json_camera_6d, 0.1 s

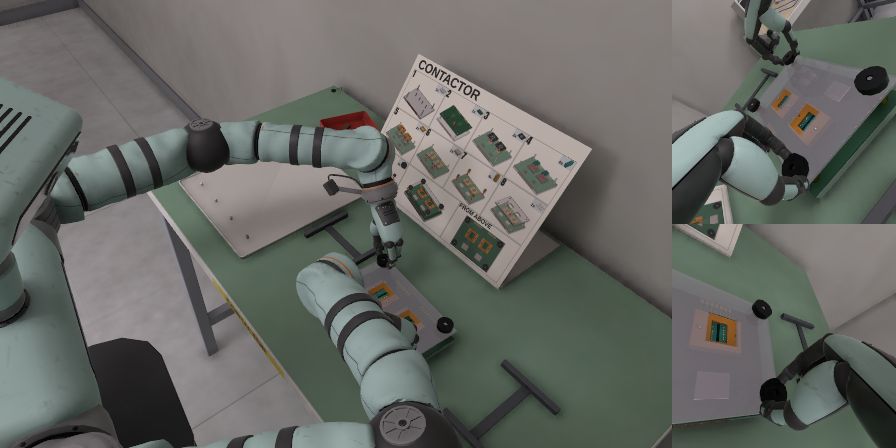R 90 207 824, 0 71 70, 99 8 -8, 12, tips 12 22 104, 13 55 106, 6 38 53. L 91 63 968, 0 71 70, -45 -63 64, 12, tips 14 -22 104, 13 -56 105, 6 -37 53. Base. Camera 1647, 0 -71 -70
{"right": {"position": [0.090, 0.207, 0.824], "rotation": [0.116, -0.699, 0.705, 0.993, 0.080, -0.084], "gripper": 0.012, "thumb": [0.012, 0.022, 0.104], "index": [0.013, 0.055, 0.106], "middle": [0.006, 0.038, 0.053]}, "left": {"position": [0.091, 0.063, 0.968], "rotation": [-0.892, 0.318, -0.321, -0.451, -0.626, 0.636], "gripper": 0.012, "thumb": [0.014, -0.022, 0.104], "index": [0.013, -0.056, 0.105], "middle": [0.006, -0.037, 0.053]}, "base": [0.000, 0.000, 0.000]}

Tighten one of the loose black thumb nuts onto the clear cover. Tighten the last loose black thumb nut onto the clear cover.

{"right": {"position": [0.090, 0.207, 0.823], "rotation": [0.116, -0.697, 0.708, 0.993, 0.080, -0.084], "gripper": 0.000, "thumb": [0.014, 0.034, 0.101], "index": [0.015, 0.042, 0.102], "middle": [0.006, 0.038, 0.053]}, "left": {"position": [0.091, 0.064, 0.969], "rotation": [-0.891, 0.320, -0.322, -0.454, -0.623, 0.637], "gripper": 0.000, "thumb": [0.012, -0.026, 0.103], "index": [0.014, -0.050, 0.104], "middle": [0.006, -0.037, 0.054]}, "base": [0.000, 0.000, 0.000]}
